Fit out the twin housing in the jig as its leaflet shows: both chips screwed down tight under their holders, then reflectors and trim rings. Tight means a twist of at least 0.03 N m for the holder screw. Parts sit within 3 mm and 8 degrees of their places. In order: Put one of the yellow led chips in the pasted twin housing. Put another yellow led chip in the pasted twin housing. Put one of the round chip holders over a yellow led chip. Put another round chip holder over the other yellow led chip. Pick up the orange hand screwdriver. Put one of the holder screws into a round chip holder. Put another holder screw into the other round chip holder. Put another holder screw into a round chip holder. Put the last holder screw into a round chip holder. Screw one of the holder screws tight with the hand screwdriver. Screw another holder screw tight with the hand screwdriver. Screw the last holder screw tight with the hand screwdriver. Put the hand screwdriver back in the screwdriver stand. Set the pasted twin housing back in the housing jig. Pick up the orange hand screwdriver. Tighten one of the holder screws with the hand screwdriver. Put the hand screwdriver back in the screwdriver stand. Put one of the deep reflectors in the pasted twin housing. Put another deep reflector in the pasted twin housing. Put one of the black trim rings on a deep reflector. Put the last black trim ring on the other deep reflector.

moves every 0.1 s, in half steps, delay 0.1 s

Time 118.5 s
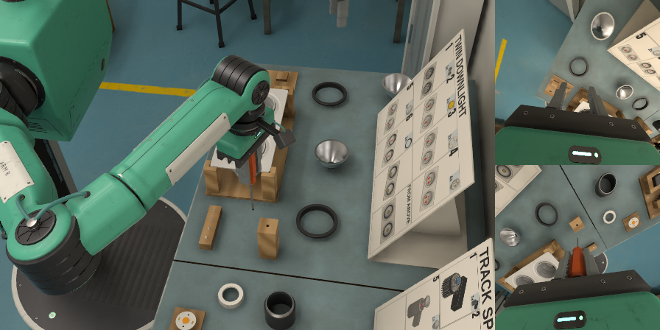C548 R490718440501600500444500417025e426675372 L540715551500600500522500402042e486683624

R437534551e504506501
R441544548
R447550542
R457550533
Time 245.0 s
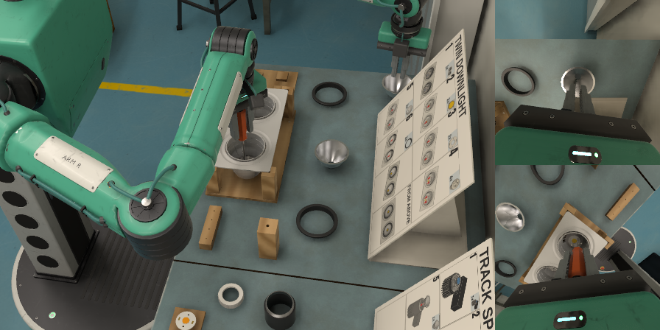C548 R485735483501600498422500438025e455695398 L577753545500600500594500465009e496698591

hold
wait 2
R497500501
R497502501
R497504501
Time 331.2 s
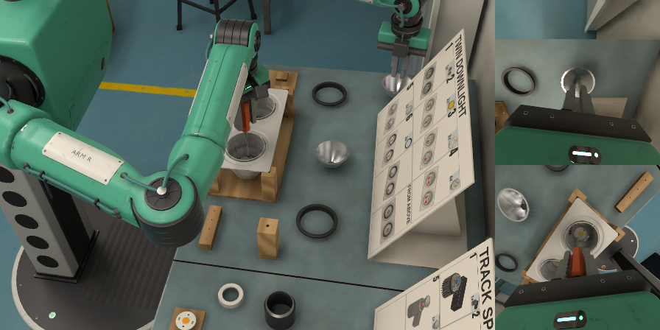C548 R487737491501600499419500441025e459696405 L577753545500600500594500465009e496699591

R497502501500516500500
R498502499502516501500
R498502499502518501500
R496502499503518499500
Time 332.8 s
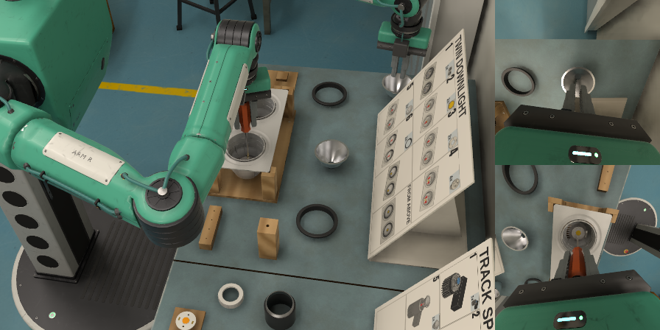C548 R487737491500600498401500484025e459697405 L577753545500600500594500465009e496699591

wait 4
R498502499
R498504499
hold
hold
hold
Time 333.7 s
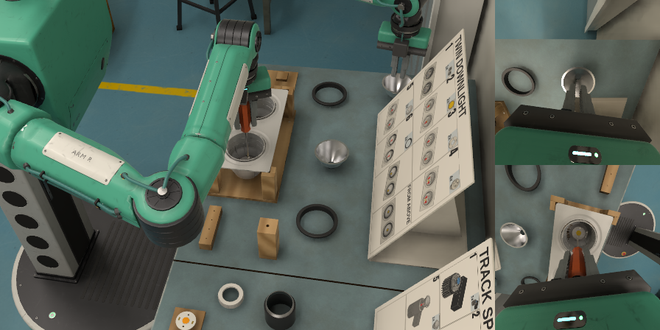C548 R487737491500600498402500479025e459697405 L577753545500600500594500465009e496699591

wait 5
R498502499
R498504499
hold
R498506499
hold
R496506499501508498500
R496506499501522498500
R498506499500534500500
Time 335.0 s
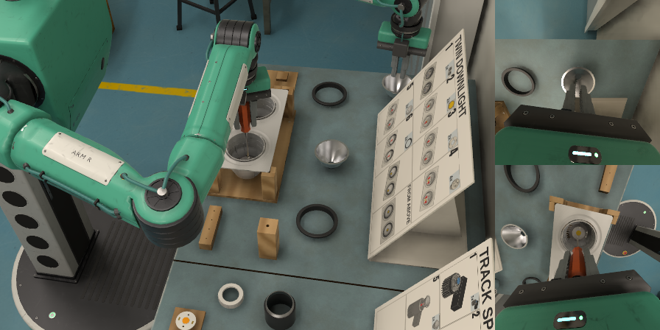C548 R487737491501600498401501483025e459697405 L577753545500600500594500465009e496699590

R500508500499538502500
R497506501500538500500
R498506499500536500500
R497506501500536500500
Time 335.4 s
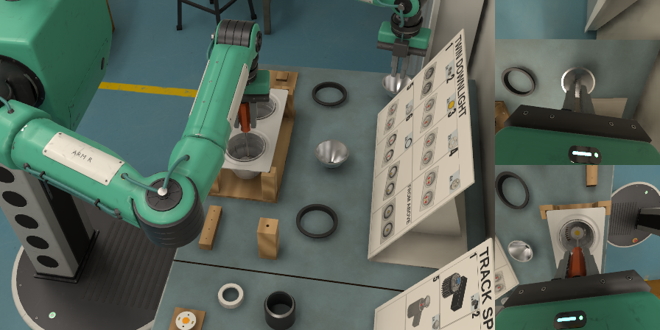C548 R487737491500600498400500510025e459697405 L577753545500600500594500465009e496699590

R497506501500538500500
R496508500501538498500
R496506499503538499500
R498506499502538501500
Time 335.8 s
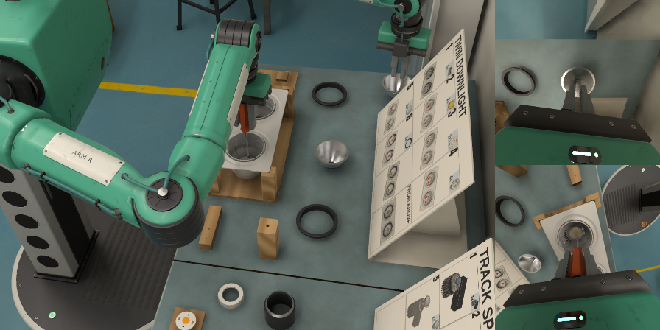C548 R487737491500600498407501536025e459698405 L577753545500600500594500465009e496699590

R497506501500538500500
R497506501500536500500
R497508501500538500500
R498506499502538501500
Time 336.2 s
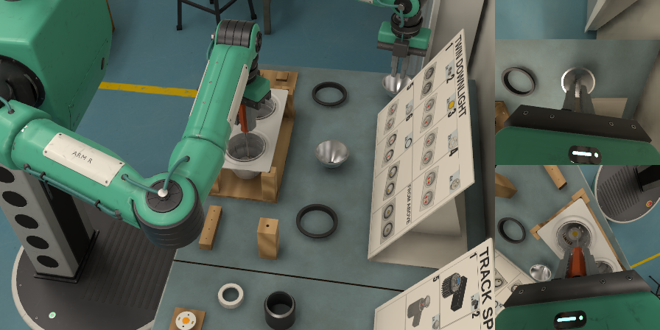C548 R487737491499600498420501560025e459698405 L577753545500600500594500465009e496699590

R498506499502538501500
R498506499502536501500
R497506501500538500500
R497508501500538500500
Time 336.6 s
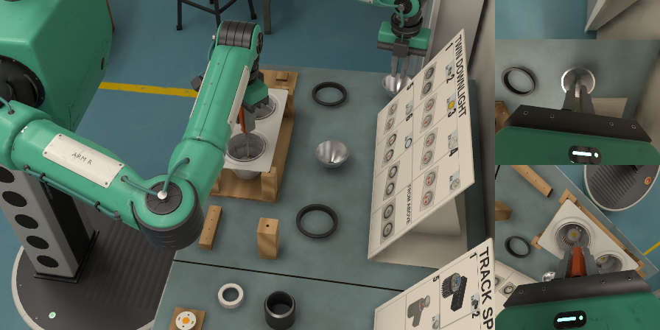C548 R487737491499600499439500579025e459699405 L577753545500600500594500465009e496699590

R497506501500538500500
R497506501500536500500
R498506499502536501500
R498506499502538501500
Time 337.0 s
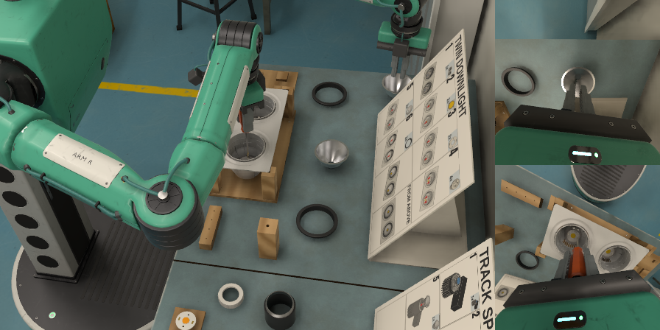C548 R487737491499600499462500593025e459699405 L577753545500600500594500465009e496699590

R496508500501538498500
R497506501500538500500
R497506501500538500500
R498506499502538501500
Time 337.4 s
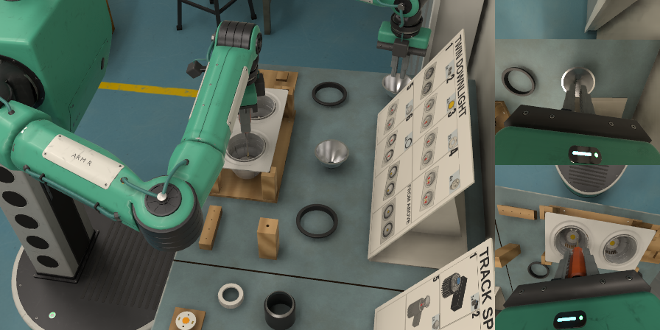C548 R487737491499600500489500599025e459699404 L577753545500600500594500465009e496699590

R497508501500538500500
R497506501500538500500
R497506501500538500500
R498506499502536501500
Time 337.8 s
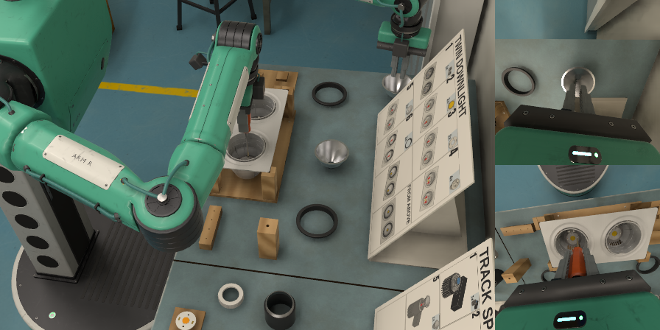C548 R487737491499600500516500599025e459700405 L577753545500600500594500465009e496699590

R498506499502536501500
R497506501500538500500
R497508501500538500500
R497506501500538500500
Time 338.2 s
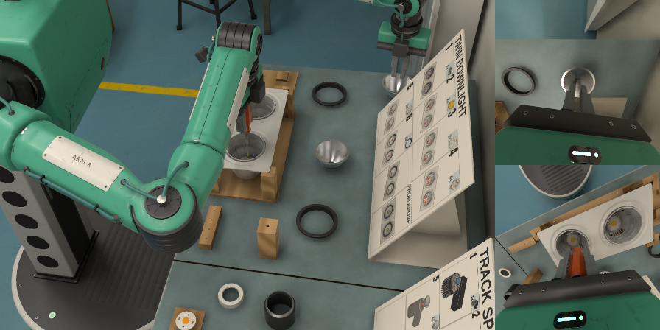C548 R487737491499600501542500591025e458700404 L577753545500600500594500465009e496699590

R497506501500538500500
R497506501500538500500
R496506499503536499500
R496506499503536499500
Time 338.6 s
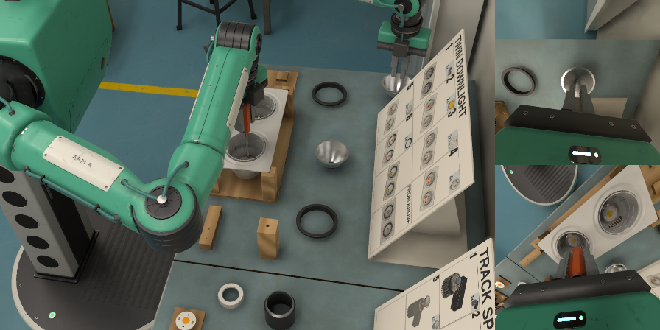C548 R487737491499600501565500576025e459700404 L577753545500600500594500465009e496699590

R497508501500538500500
R499506502499538502500
R497506501500538500500
R498508499502538501500
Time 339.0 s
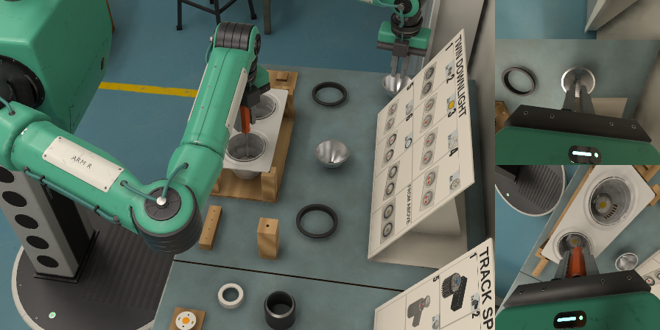C548 R487737491500600501583499556025e458701404 L577753545500600500594500465009e496699590

R498506499502538501500
R497502501500528500500
R498496499500508500500
R498496499500494500500
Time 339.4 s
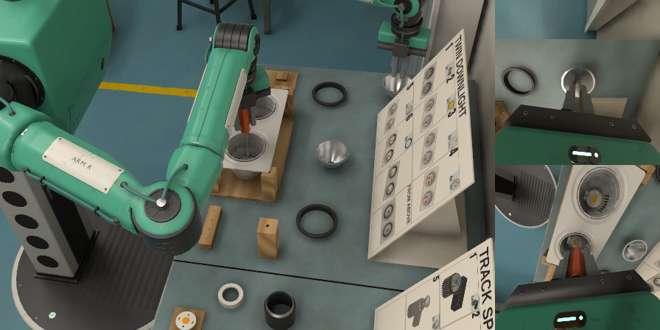C548 R486737491501600502593499536025e458701404 L577753545500600500594500465009e496699590

R498496499500492500500
R498496499500494500500
R496494499500496500500
R496492499
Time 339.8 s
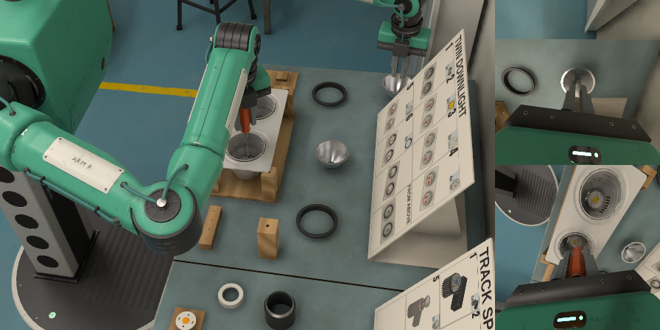C548 R487737491500600502591499541025e458701404 L577753545500600500594500465009e496699591

R497494501
R497496501
hold
R498498499
hold
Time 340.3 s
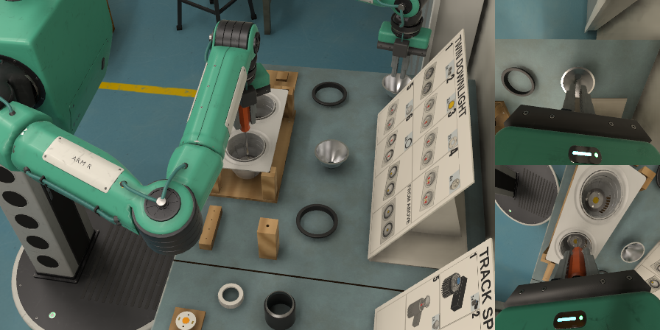C548 R486736491500600502591499541025e458701404 L577753545500600500594500465009e496699591

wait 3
Re500490500
hold
R498498499500480500500e501476498
R498498499500444500500
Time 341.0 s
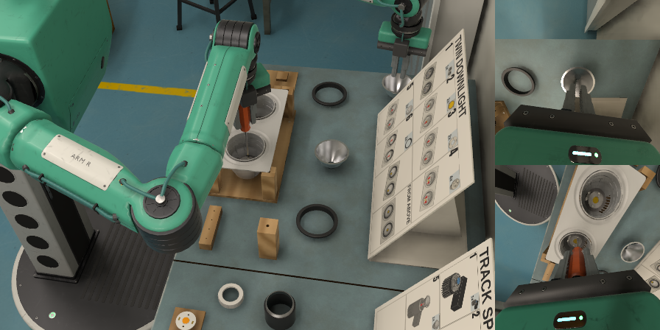C548 R486736491500600502591499542025e458699404 L577753545500600500594500465009e496698591

R501496498500418500500
R498496499500408500500
R497498501498406499500
R496498500499406497500
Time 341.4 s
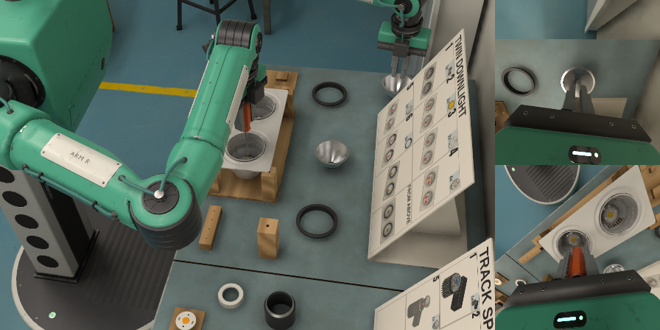C548 R487736491499600501552499586025e458697403 L578753545500600500594500465009e496699591

R498498499500408500500
R498498499500406500500
R498498499500406500500
R496498499501406498500
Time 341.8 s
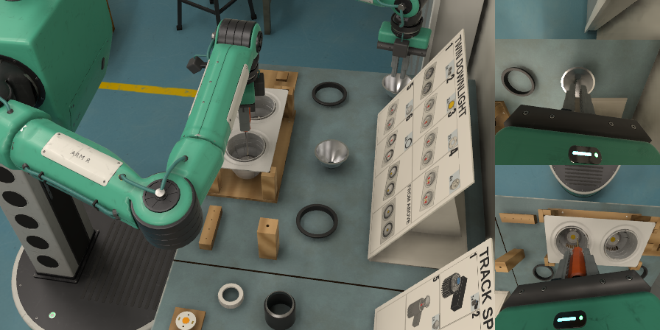C548 R487736491499600500486500599025e459696404 L577753545500600500594500465009e496699591

R496498499501406498500
R497498501498408499500
R499498502498408499500
R500498500500408500500
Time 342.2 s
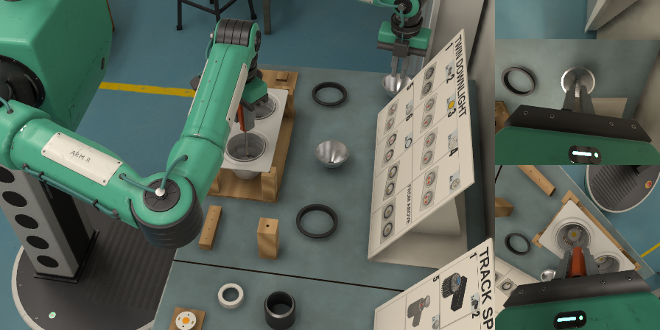C548 R487736491500600499426500568025e459696404 L577753545500600500594500465009e496699591

R498498499500408500500
R498498499500406500500
R498498499500406500500
R498500499500408500500
